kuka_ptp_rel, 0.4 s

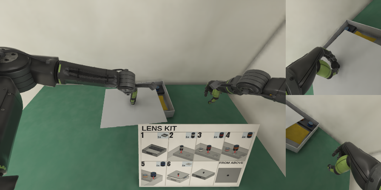R joints 115 76 -124 116 -117 52 -130, 476 -349 187, 0 1 -100, 100 0 0, 19, tips 15 23 124, 15 71 125, 6 44 74, -10 40 66, -21 40 59. L joints 101 20 -114 102 62 -66 86, 507 36 152, -8 7 -99, -99 8 8, 23, tips 15 -28 124, 24 -65 126, 6 -66 125, -10 -42 56, -22 -42 51. Torso joints 472. Base. Camera 104 -5 620, 68 -2 -73, -3 -100 0

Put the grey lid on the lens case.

R: PTP_REL {A1 -0.07, A2 -0.04, A3 -0.02, A4 -0.01, A5 -0.09, A6 -0.05, A7 0.08}
R: GRIP(19.0)
L: PTP_REL {A1 -0.31, A2 -1.33, A3 0.38, A4 -0.58, A5 0.07, A6 -0.54, A7 0.62}
L: GRIP(8.1)
